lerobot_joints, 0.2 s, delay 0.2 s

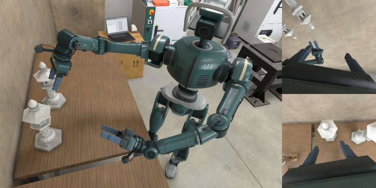R joints 85 68 -52 83 -117 103 40, 509 -530 1228, 36 -26 -89, -59 -81 0, 70. L joints 76 -5 -102 47 -121 -43 163, 582 -227 1160, 25 -90 36, 60 44 67, 110. Torso joints 481. Base. Camera 925 25 1770, -69 -24 -69, -41 91 10
{"right_j1.pos": 84.8, "right_j2.pos": 68.1, "right_j3.pos": -52.5, "right_j4.pos": 83.2, "right_j5.pos": -116.8, "right_j6.pos": 103.1, "right_j7.pos": 40.5, "right_grip.pos": 64, "left_j1.pos": 75.8, "left_j2.pos": -5.3, "left_j3.pos": -102.3, "left_j4.pos": 47.1, "left_j5.pos": -120.7, "left_j6.pos": -43.1, "left_j7.pos": 162.6, "left_grip.pos": 100, "t1.pos": 481.2, "forward.pos": 0.0, "left.pos": 0.0, "turn_left.pos": 0.0}

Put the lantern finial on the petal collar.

{"right_j1.pos": 84.6, "right_j2.pos": 68.6, "right_j3.pos": -52.3, "right_j4.pos": 84.1, "right_j5.pos": -116.1, "right_j6.pos": 103.6, "right_j7.pos": 40.9, "right_grip.pos": 64, "left_j1.pos": 75.8, "left_j2.pos": -5.3, "left_j3.pos": -102.3, "left_j4.pos": 47.2, "left_j5.pos": -120.6, "left_j6.pos": -43.0, "left_j7.pos": 162.5, "left_grip.pos": 100, "t1.pos": 481.2, "forward.pos": -0.1, "left.pos": -0.1, "turn_left.pos": 0.0}
